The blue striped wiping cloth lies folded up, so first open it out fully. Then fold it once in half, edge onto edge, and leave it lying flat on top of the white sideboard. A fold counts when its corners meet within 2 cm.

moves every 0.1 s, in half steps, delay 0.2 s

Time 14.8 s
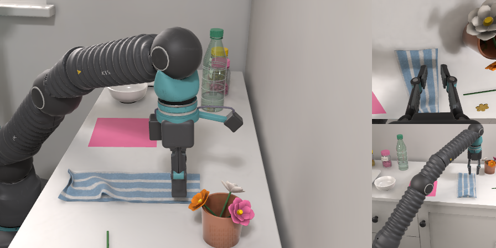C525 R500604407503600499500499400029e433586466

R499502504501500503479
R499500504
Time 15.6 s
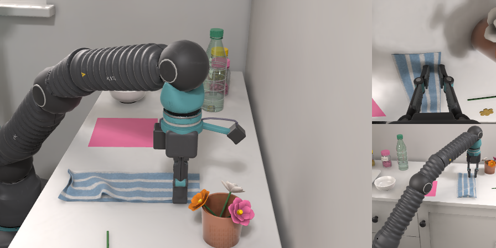C525 R501608409500600500501500400012e433585468

R498496506
R499478509
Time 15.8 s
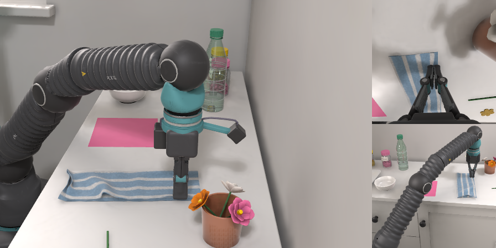C525 R501608409500600500501500400000e433584468

R500460510
R501468506
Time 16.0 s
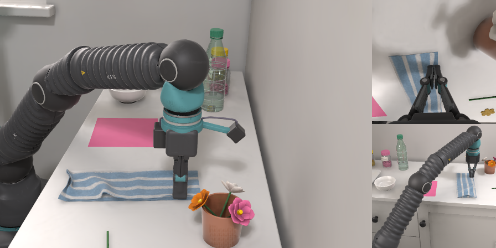C525 R501608410500600500501500400000e432584469

R501490503
hold
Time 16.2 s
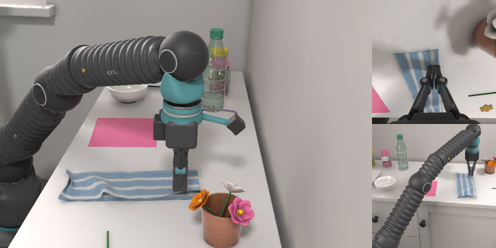C525 R501604411500600500501500400000e434585468

hold
R501496503498500499500
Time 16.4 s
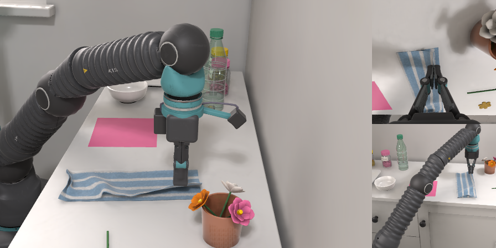C525 R501602411500600500501500400000e435586467

R497472518494500498500
R495446538488498499500
